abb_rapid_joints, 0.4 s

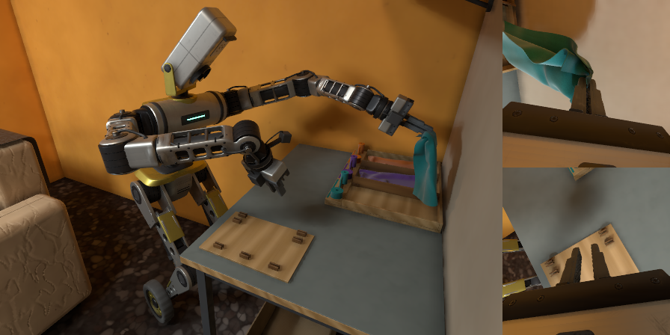R joints 97 28 -87 77 115 -73 -42, 524 -35 906, 1 53 -85, 100 -2 0, 18. L joints 112 41 -113 65 49 -42 157, 737 376 1022, 90 28 -35, 33 10 94, 4. Torso joints 258. Base. Camera 992 -586 1321, -65 63 -44, 70 72 -1
T_ROB_R: MoveAbsJ [96.6,28.4,-86.9,76.7,115.4,-73.2,-42.1], vmax, fine, tool0;
T_ROB_R: g_MoveTo 17.9;
T_ROB_L: MoveAbsJ [111.6,40.6,-113.3,64.6,48.8,-41.7,156.9], vmax, fine, tool0;
T_ROB_L: g_MoveTo 3.6;
Set_torso [258.4];
Set_base [0.0,0.0,0.0];

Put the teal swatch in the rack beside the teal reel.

T_ROB_R: MoveAbsJ [96.6,28.5,-86.9,76.7,115.3,-73.2,-42.1], vmax, fine, tool0;
T_ROB_L: MoveAbsJ [100.7,34.6,-106.2,49.1,38.9,-32.6,158.8], vmax, fine, tool0;
T_ROB_L: g_MoveTo 5.4;
Set_torso [259.3];
